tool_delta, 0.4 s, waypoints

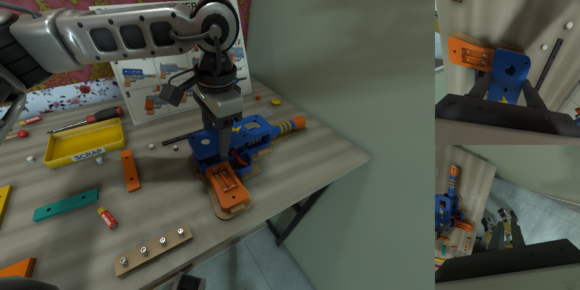R 322 45 138, 0 100 0, 89 0 -46, 15. L -4 263 287, 0 100 0, -46 0 89, 65. Base. Head 12 45. Camera 331, 0 71 71, 100 0 0

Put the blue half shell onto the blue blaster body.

R500500500 L498493509500500500491 B500500500
